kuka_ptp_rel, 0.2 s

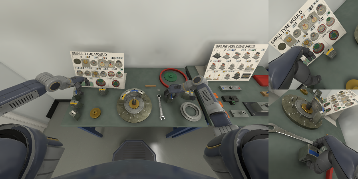R joints 63 45 -71 68 79 -78 -79, 480 -283 49, 0 0 -100, 29 96 0, 34, tips 15 23 124, 24 72 125, 5 72 125, -10 42 56, -22 41 51. L joints 81 89 -110 104 69 -36 24, 472 338 173, 0 0 -100, -98 18 0, 54, tips 15 -12 124, 24 -81 125, 6 -82 125, -10 -40 66, -21 -39 59. Torso joints 705. Base. Head 0 56. Camera 105 0 704, 56 0 -83, 0 -100 0

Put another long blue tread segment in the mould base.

R: PTP_REL {A1 0.95, A2 2.33, A3 0.09, A4 3.65, A5 1.41, A6 -2.16, A7 3.43}
R: GRIP(19.3)
L: PTP_REL {A1 0.12, A2 0.11, A3 0.07, A4 0.14, A5 0.10, A6 -0.02, A7 -0.03}
L: GRIP(54.8)
